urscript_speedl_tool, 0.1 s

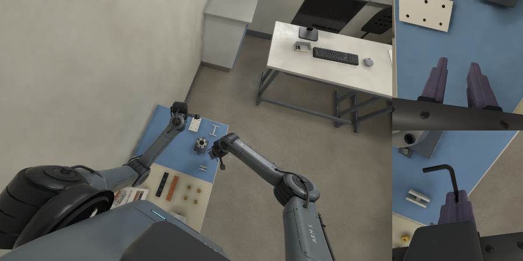R 125 869 129, 0 100 0, 91 0 41, 5. L -80 791 318, 0 100 0, -27 0 -96, 30. Base. Camera 974, 0 94 33, 100 0 0

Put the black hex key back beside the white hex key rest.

speedl(in_tool([-0.001, 0.001, 0.014, 0.00, 0.00, 0.00]), a=5) # right
rq_move(255) # right
speedl(in_tool([0.002, 0.000, 0.018, 0.00, 0.00, 0.00]), a=5) # left
rq_move(172) # left
set_base([0.000, 0.000, 0.00])
